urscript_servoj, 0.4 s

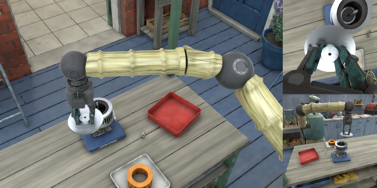R joints 123 10 67 63 -55 -91 -88, 865 50 1021, 1 0 -100, -72 -70 0, 37. Torso joints 402. Base. Camera 277 428 1808, 46 -53 -71, -75 -66 0
servoj([2.1410, 0.1748, 1.1713, 1.0972, -0.9518, -1.5954, -1.5276])
rq_move(172)
set_torso([0.402])
set_base([0.000, 0.000, 0.0000])

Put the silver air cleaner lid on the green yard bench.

servoj([2.0896, 0.1458, 1.1700, 1.2145, -0.9784, -1.4820, -1.4067])
rq_move(255)
